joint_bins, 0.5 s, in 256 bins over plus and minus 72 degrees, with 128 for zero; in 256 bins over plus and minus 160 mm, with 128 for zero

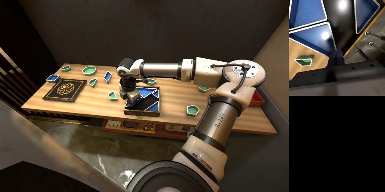R joints 18 105 -94 120 -78 79 122, 551 283 56, 0 0 -100, -37 -93 0, 3. Torso joints 605. Base. Head 28 48. Camera 240 37 555, 59 31 -74, 47 -88 0

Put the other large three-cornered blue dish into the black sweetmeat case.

127 127 125 127 126 127 128 1 128 128 128 128 128 128
